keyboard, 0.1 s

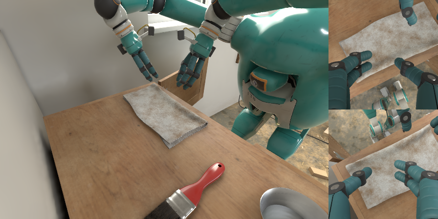R -46 244 574, 48 88 2, 15 -6 -99, 40, tips 0 -29 145, 12 28 147, -12 28 146. L 55 243 510, -46 88 -14, -11 10 99, 40, tips 0 29 145, 12 -28 147, -12 -28 146. Camera 1163, 0 57 82, 100 0 0

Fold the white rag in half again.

R> a3 r2 s20 k2 q5 j3 L> a6 r2 w6 k2 q6 j2
